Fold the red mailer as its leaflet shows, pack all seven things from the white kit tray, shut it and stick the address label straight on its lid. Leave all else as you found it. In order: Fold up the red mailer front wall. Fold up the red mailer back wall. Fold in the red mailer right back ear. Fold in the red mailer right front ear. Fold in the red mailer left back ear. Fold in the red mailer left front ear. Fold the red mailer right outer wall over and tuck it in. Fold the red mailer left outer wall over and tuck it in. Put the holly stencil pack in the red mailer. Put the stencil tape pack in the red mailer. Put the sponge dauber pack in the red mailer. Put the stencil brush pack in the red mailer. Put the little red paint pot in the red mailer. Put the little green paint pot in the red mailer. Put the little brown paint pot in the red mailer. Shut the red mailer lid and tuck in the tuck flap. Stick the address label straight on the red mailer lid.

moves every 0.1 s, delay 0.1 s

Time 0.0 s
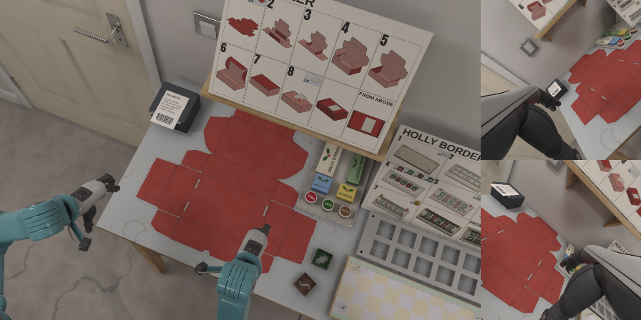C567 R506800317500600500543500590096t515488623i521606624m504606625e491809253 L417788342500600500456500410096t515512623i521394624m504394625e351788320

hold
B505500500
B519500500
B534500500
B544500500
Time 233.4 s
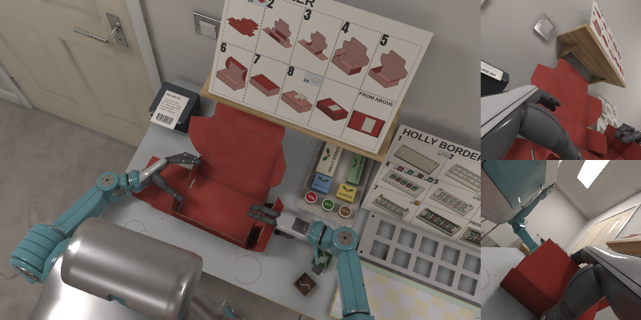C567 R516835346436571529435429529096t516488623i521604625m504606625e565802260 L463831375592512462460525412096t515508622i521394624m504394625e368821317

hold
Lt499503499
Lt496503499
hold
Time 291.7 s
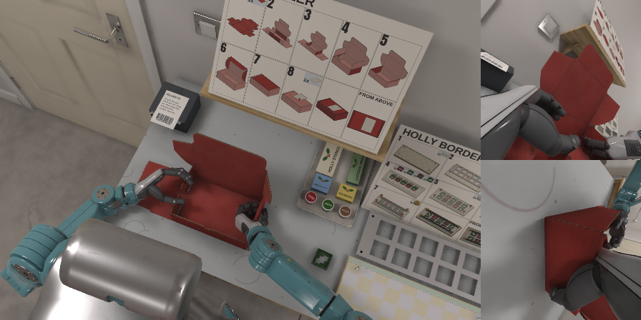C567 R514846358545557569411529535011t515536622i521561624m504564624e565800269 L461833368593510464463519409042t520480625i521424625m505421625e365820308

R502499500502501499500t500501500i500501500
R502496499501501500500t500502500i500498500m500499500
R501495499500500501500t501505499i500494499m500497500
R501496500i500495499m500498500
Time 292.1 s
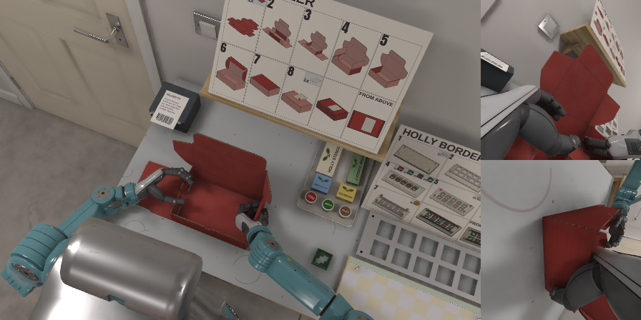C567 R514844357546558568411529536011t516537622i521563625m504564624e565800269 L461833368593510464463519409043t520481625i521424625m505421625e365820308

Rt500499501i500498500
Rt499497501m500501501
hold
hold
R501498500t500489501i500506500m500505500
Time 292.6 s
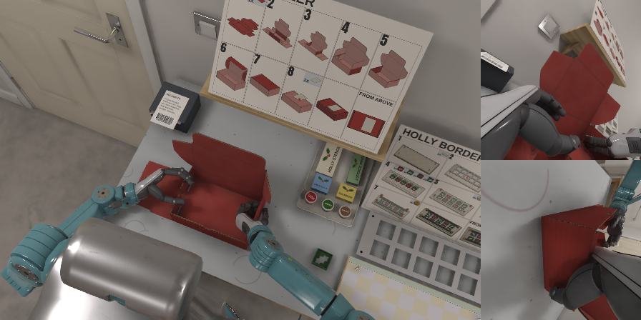C567 R514844358546558568411528536011t515536623i521563625m504563625e566799269 L461833368593510464463519409043t520481625i521424625m505421625e365820308

R501497500t500484501i500513500m500511500
R500497501t500485501i500515500
Ri500511499
hold
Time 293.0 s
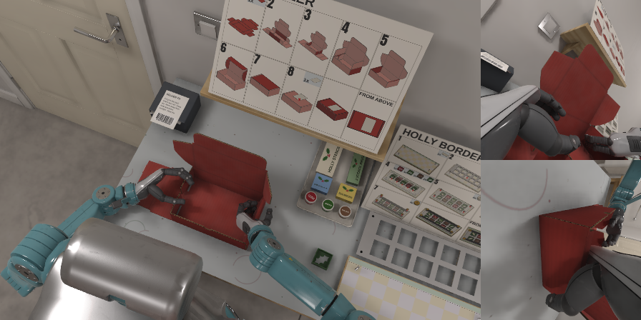C567 R515842358546557568411528536036t515523624i521575625m504572625e566799269 L461833368593510464463519409043t520481625i521424625m505421625e365820308

hold
Ri500499500
Ri500497501
R500501500i500496501
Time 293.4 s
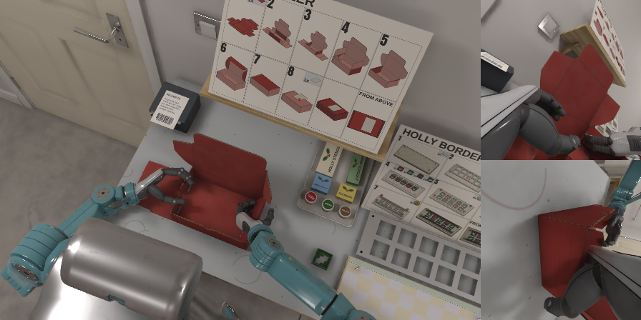C567 R515842358546557568411528536043t515519624i521580624m504574625e566799269 L461833368593510464463519409043t520481625i521424625m505421625e365820308

Ri500496501
Ri500496500
Ri500496500
Ri500496500
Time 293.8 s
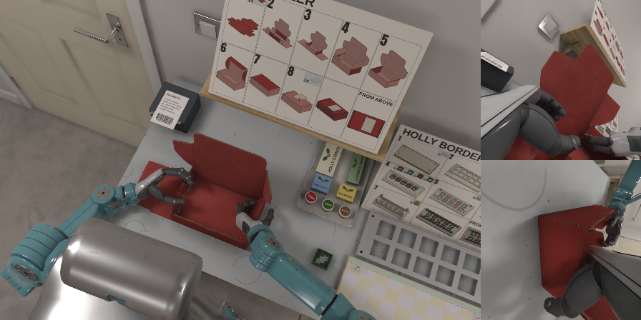C567 R514842358545557568411528536042t515519624i521577626m504574625e566799269 L461833368593510464463519409043t520481625i521424625m505421625e365820308

Ri500496500
Ri500496499
hold
Ri499497499
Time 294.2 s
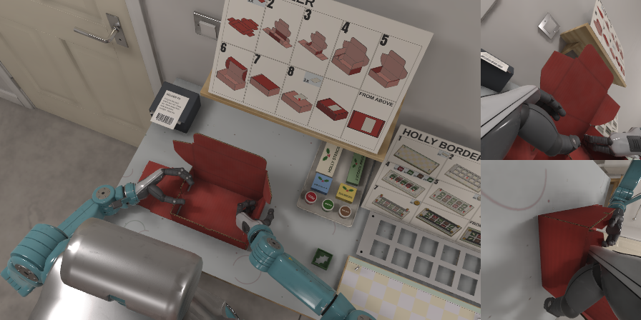C567 R515843358546557568411528536040t515519624i521575626m504574625e566799269 L461833368593510464463519409043t520481625i521424625m505421625e365820308

hold
hold
R502500499500500501500
R503499498501500503500
R505499497502500504500i501498500
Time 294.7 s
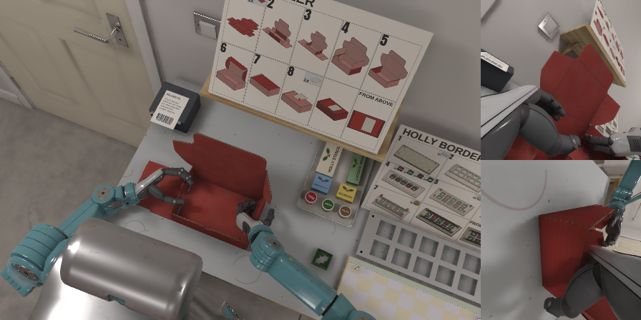C567 R515842357545558568411527536040t515519624i520574625m504574625e566799269 L461833368593510464463519409043t520481625i521424625m505421625e365820308

R506499497502500504500
R506501498501500503500
R504503498501500502500
R503505499i500497500
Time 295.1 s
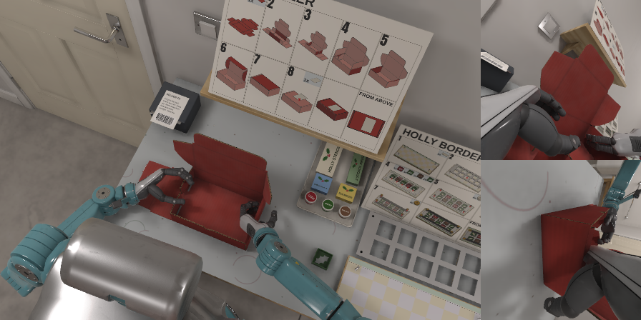C567 R517842356542559569409522536040t515519624i521575625m504574625e568797265 L461833368593510464463519409043t520481625i521424625m505421625e365820308

R503506499
R503508499500500500500
R503510499
R503510500501499499500
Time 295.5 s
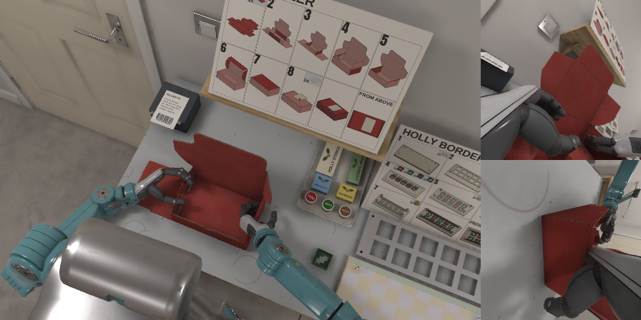C567 R516843356541559569409520537040t515519624i521573625m504574625e568798264 L460833368593510464463519409043t520481625i521424625m505421625e365820308

R504511500502499498500i500499500
R504511500503499497500
R505512500504499497500i500501500
hold
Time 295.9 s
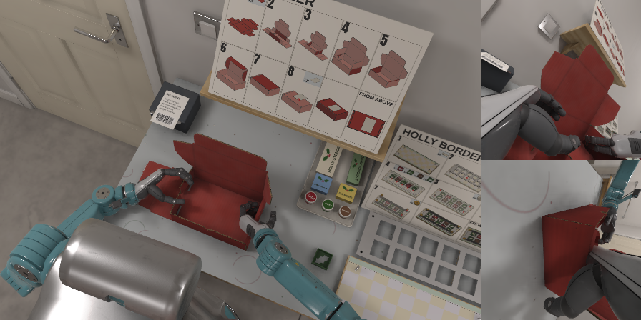C567 R516844356541559570409520537039t515519624i521572625m504574625e567798264 L460833368593510464463519409043t520481625i521424625m505421625e365820308

Ri500502500
hold
hold
hold
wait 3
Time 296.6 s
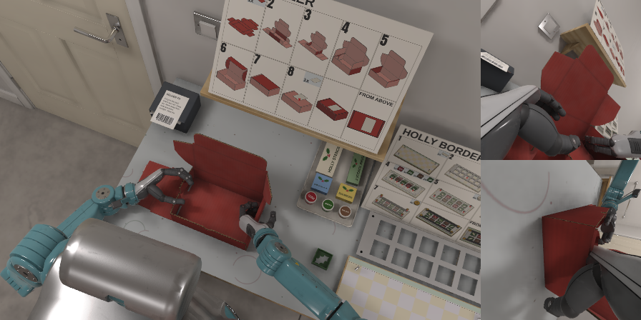C567 R516844356540560569409519536040t515519624i521574625m504574625e568798265 L460833368593510464463519409043t520481625i521424625m505421625e365820308

hold
R505511500t500504500i500495500m500496500
R505512500t500505500m500495500
R505512500t500505500i500495500
R505512500505499496500m500499500
R505512500t501511498i500492498m500498499
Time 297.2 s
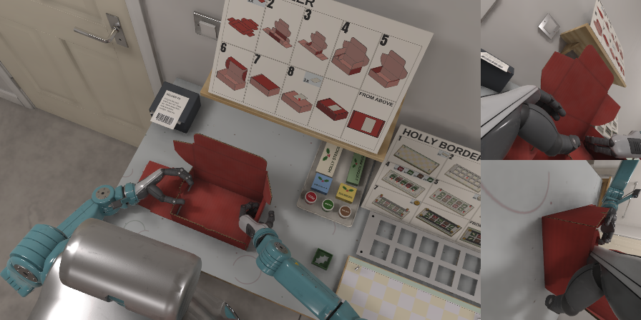C567 R516844357540560569409519536031t515524624i521570626m504570625e567798265 L460833368593510464463519409043t520481625i521424625m505421625e365820308

Rt502519494i499487496m500495498
hold
Rt499492502i500502501m500501501
hold
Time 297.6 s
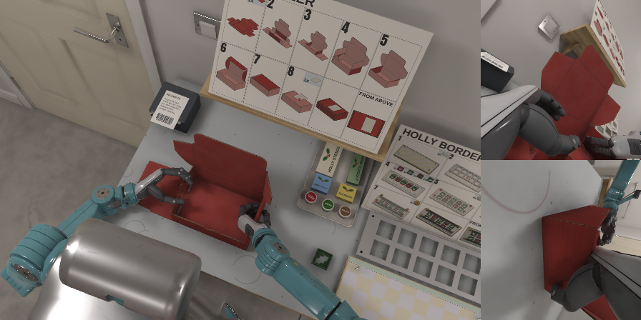C567 R515844357540559570409520536011t517540620i521566624m504565623e567799265 L460833368593510464463519409043t520481625i521424625m505421625e365820308

Rt498485504i501503501
Rt499495501
Rt500499500
Ri500499500
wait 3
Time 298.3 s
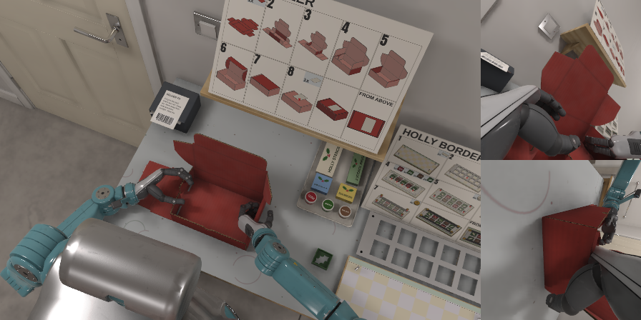C567 R515844357541559570409520537028t515525624i521568625m504569625e567799265 L460833368593510464463519409043t520481625i521424625m505421625e365820308

hold
hold
Ri499499499
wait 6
R507511500504499496500i501499500
R507511500503499495500
R507511499503499494500
R508511499503499493500
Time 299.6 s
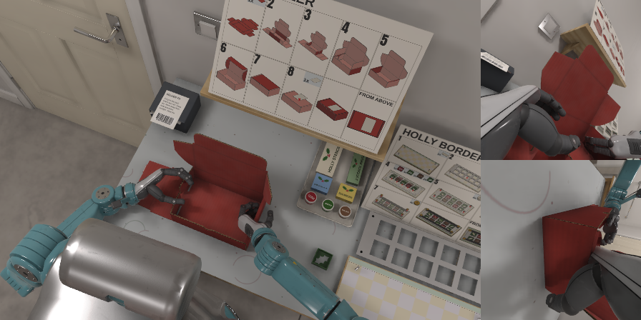C567 R515844357542559569410522536028t515525624i521569625m504569625e567799266 L460833368593510464463519409043t520481625i521424625m505421625e365820308

R508511499503499493500i500498500
R508511500503499494500
R508511500503499494500i500497500
R508511499502499493500
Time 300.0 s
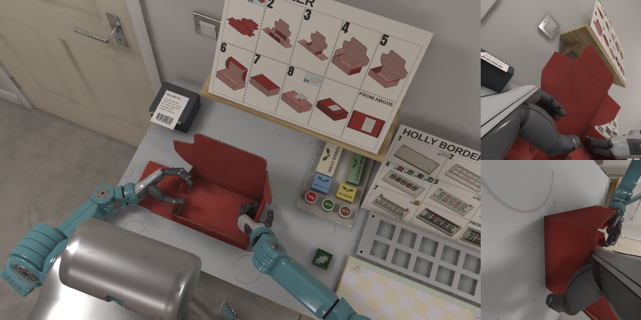C567 R516844357544558568410527536029t515525624i521570625m504569625e566799267 L460833368593510464463519409043t520481625i521424625m505421625e365820308

R508511499502499493500i500496500
R508511499502499493500
Ri500495500
R508511500503500496500i500494499
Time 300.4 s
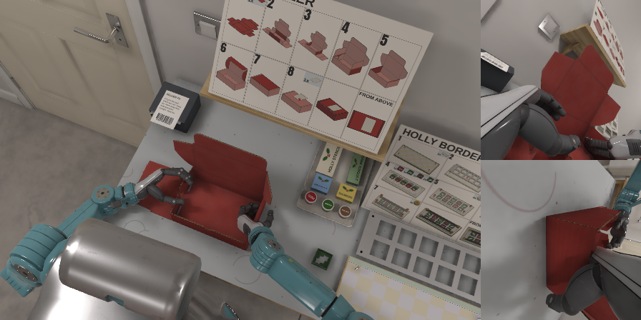C567 R516844357547557568412532534029t515525624i521571626m504569625e566799268 L460833368593510464463519409043t520481625i521424625m505421625e365820308

hold
Ri500494499
R509510499i500494499
hold
Ri500493498
hold
Ri501493498
hold
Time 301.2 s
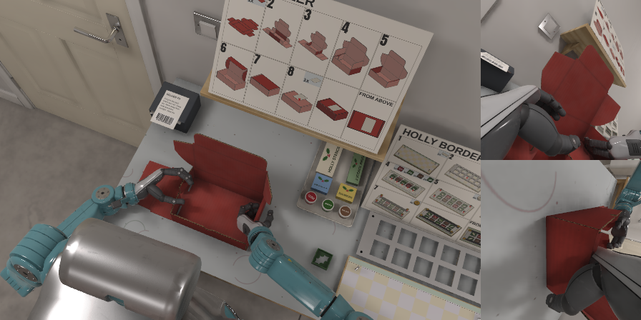C567 R516845357547556568412532535029t515525624i521570625m504569625e566799268 L460833368593510464463519409043t520481625i521424625m505421625e365820308

hold
Ri500492498
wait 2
Rt500504500i500500501m500495500
Ri500503501
Rt500504500
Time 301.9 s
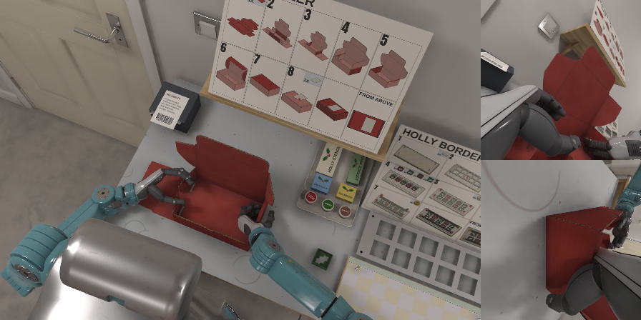C567 R516845356548556568412532535026t515526624i521567625m504568625e566799268 L461833368593510464463519409043t520481625i521424625m505421625e365820308

Rt500502499i500497499m500500499
Rt501511497i499490498m500498499
Rt502520493i499484496m500495498
Rt503526489i499480493m500492497
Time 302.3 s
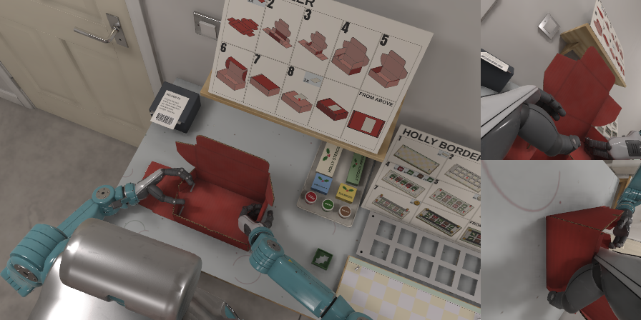C567 R517845356548556567412533535019t515532623i521568625m504564624e566800268 L461833368593510464463519409043t520481625i521424625m505421625e365820308

Rt502516493m500495498
Rt501514495i500485495m500495499
Rt501511497i500488497m500497500
Rt500507497i500490497m500499500
Rt500503499i500493498m500501500
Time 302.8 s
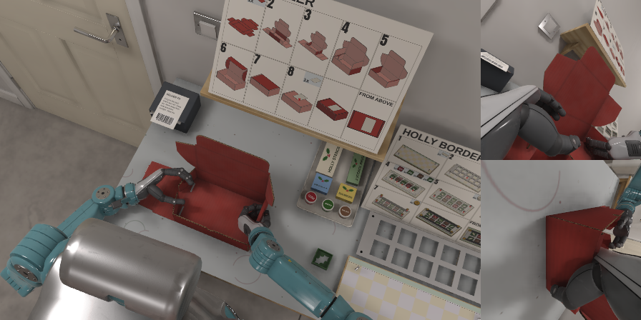C567 R516845357548556568412533535006t517540621i521562625m504559623e566800268 L460833368593510464463519409043t520481625i521424625m505421625e365820308

Rt499499500i500496499m500502501
Rt499497501i500498499m500503501
Rt499496501i500499500
Rt499496501i500499500
Rt500496501i500500501
Rm500501500
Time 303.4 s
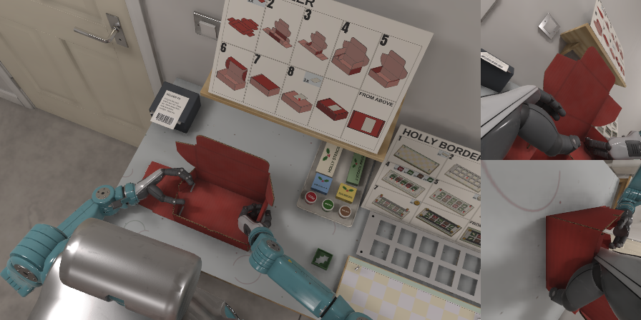C567 R516845356548556568412533535012t516535623i521564625m504562625e566800268 L460833368593510464463519409043t520481625i521424625m505421625e365820308

Rt500500501i500498499m500499500
Rt500501500i500498499
Rm500499500
Rt500499500
Ri500499500m500501501
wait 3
Rt500499501
Rt500498501
hold
hold
R503502500502500500500i500499500
R501497499501501503500t500501500i500501500
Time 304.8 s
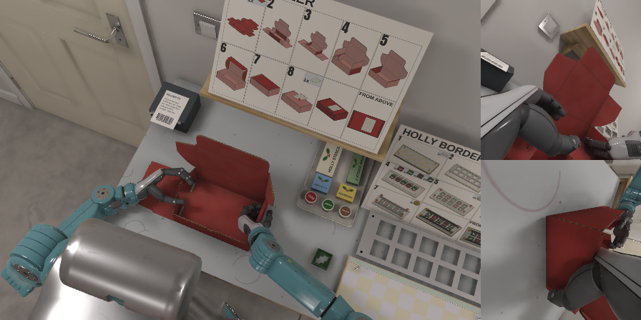C567 R517845356548556567413533535017t515532624i521565625m504562625e566800268 L460833368593510464463519409043t520481625i521424625m505421625e365820308

R499493498500501506500t500499500m500501500
R498491496500501509500t500498500i500501500m500502500
R497493495498501510500t500497500i500501500m500503500
R497497494496501510500t500497500i500502500m500503500
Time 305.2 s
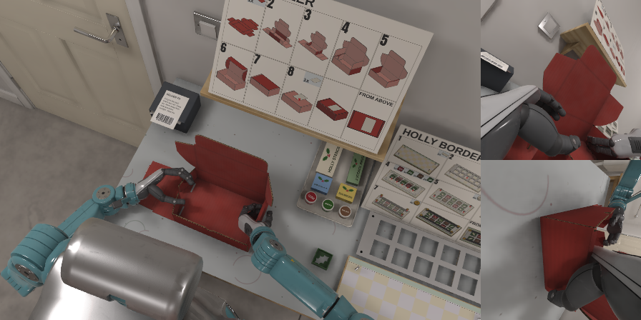C567 R516843355545561565411526537019t515531624i521567626m504563626e567799267 L461833368593510464463519409043t520481625i521424625m505421625e365820308

R495498494496500510500t500495500i500504499m500505500
R494499493495500510500
R495500492494501509500
R494502491494501509500
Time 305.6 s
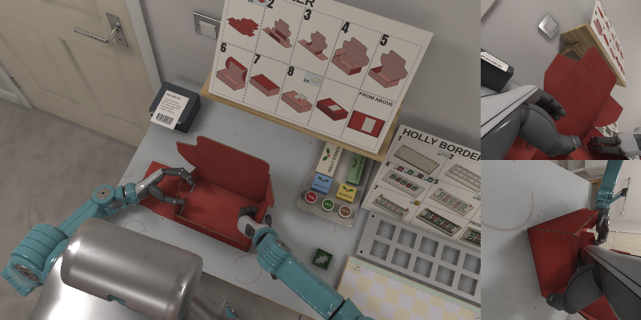C567 R514842352536571561408515537028t515526624i521571625m504568626e569796265 L461833368593510464463519409043t520481625i521424625m505421625e365820308

R493503490494501510500
R492503489494501510500
R492504489494501509500i501499500
R492505489495501509500i501498500
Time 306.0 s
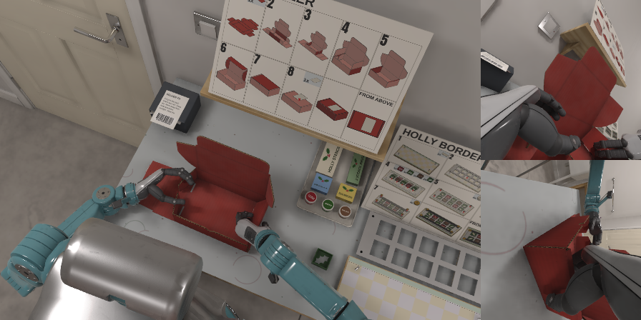C567 R511843348527580554407506538030t515525624i521572625m504569626e570795264 L461833368593510464463519409043t520481625i521424625m505421625e365820308

R495504493496501506500
R498502497
Ri500498500
hold
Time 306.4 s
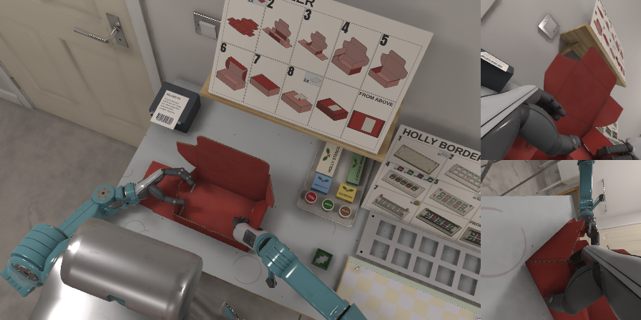C567 R508845345520585549408500539030t515525624i522571625m504569626e570795262 L461833368593510464463519409043t520481625i521424625m505421625e365820308

hold
Ri499499500
L500499500
L500492501
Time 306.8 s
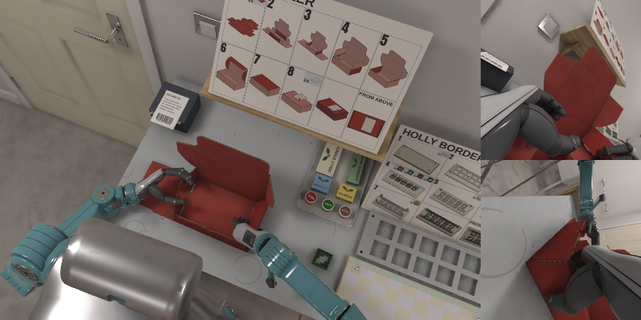C567 R508845344520585549408500539030t515525624i521570625m504569626e570795262 L461833368593510464463519409043t520481625i521424625m505421625e365820308

L502484501503502501500e490495511
Re502498502 L504479500509506503500t499502500i500499500m500502500
L504482500510506503500
Lm500501500
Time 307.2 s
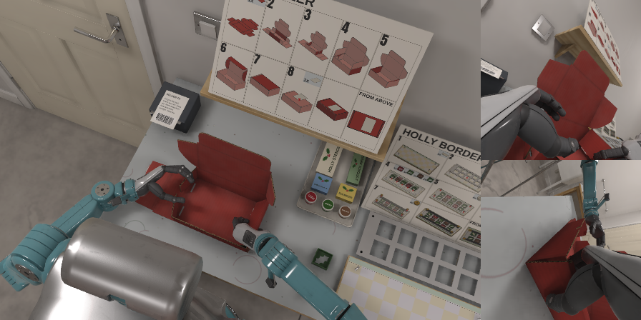C567 R508845344520585549408500538030t515525624i521570625m504569626e571795262 L461828368591515461459523412045t515483625i521424625m504421625e361818313

L501498500501501500500
hold
hold
L504494500506504501500t500497500i500502500m500503500
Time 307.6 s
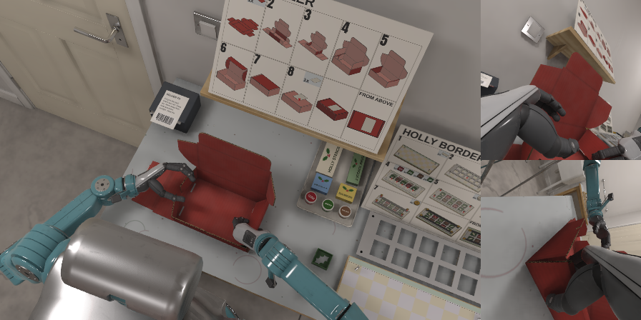C567 R508845344520585549408500538030t515525624i521570625m504569626e571794263 L462826368590518459456527414046t515484625i521423625m504423625e360817315

Ri501500501 L507489499512508503500t500494500i500505500m500505500
L509488498514509504500m500505500
L510491497514509505500t500495500i500504500m500505500
Ri500499500 L512492496514509505500t500495500i500504500m500505500
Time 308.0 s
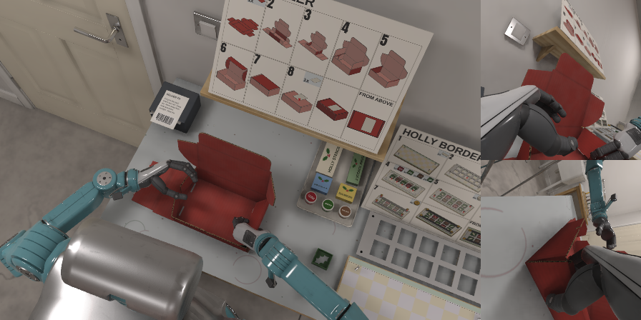C567 R508845345520585549408500538030t515525624i521571626m504569626e571794263 L464822367585526455448536423037t516479625i521427625m504427625e360816321

Ri500499499 L513493495514509504500t500495500i500504500m500505500
L515493494514509504500t499495500i500504500m500505500
L516494493514509504500t499495500i500504500m500505500
L517494493514509504500t500494500i500504500m500505500
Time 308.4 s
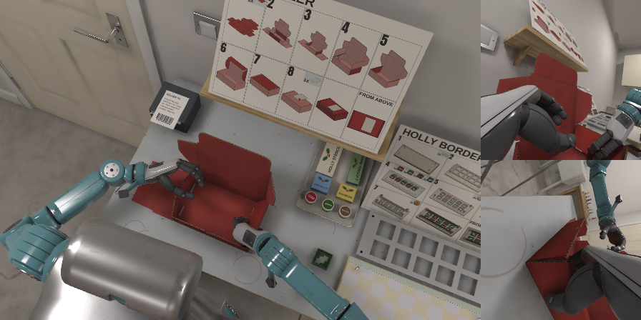C567 R508845344520585549408500539030t515525624i522571626m504569626e571794263 L470820365577542451436546439026t515474625i521432625m504433625e362814330

L517495493514509504500t500494500i500504500m500505500
L518495492514510505500t500494499i500504500m500505499
Ri499499500 L518496491514510505500t500494499i500504500m500506499
L518496492514509504500t500495500i500505500m500505500
